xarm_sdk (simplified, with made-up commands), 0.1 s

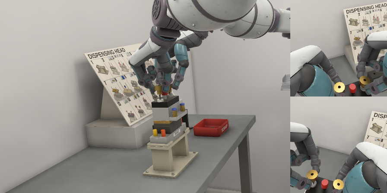R 798 246 239, -6 39 -92, 99 16 0, 8, tips 21 38 152, 24 77 154, 9 56 78. L 785 319 244, 7 -40 -91, -99 -16 -1, 8, tips 22 -38 152, 23 -78 154, 9 -55 79. Camera 199 1113 404, 61 -77 -18, -79 -60 -11
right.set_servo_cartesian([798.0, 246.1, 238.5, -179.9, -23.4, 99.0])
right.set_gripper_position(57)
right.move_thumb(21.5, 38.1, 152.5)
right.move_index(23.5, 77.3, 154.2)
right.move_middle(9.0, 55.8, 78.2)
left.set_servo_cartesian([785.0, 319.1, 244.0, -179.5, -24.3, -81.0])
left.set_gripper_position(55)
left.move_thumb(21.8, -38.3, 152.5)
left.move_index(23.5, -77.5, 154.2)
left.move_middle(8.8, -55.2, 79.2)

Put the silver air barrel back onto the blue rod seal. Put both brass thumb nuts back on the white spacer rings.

right.set_servo_cartesian([798.7, 246.0, 234.6, -179.9, -23.4, 99.0])
right.set_gripper_position(0)
right.move_thumb(22.5, 48.7, 149.9)
right.move_index(25.4, 67.3, 151.5)
right.move_middle(9.0, 55.8, 78.1)
left.set_servo_cartesian([784.9, 319.1, 239.6, -179.5, -24.4, -81.0])
left.set_gripper_position(0)
left.move_thumb(22.7, -48.1, 149.9)
left.move_index(24.8, -66.9, 151.3)
left.move_middle(8.8, -54.8, 79.4)
